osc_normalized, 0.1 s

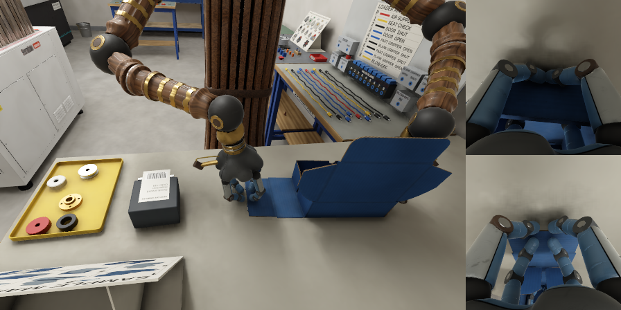R 635 -65 21, 2 25 -97, -67 73 18, 27, tips 0 -22 177, 23 1 178, 0 25 179, -25 0 179. L 666 341 11, -6 0 -100, 71 71 -4, 10, tips 0 16 170, 12 6 168, -2 -13 169, -13 -4 169. Base. Camera 1075 -182 549, -76 12 -64, 10 99 6

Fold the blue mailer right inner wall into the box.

[0.001, 0.008, 0.000, 0.000, 0.000, 0.000, 0.69, 0.000, -0.007, -0.001, 0.000, 0.000, 0.000, 0.000, 0.000, 0.000, 0.000, 0.000, 0.000, 0.000, 0.000, 0.000, 0.000, 0.000, 0.000, 1.00, 0.000, 0.000, 0.000, 0.000, 0.000, 0.000, 0.000, 0.000, 0.000, 0.000, 0.000, 0.000, 0.000, 0.000, 0.000]
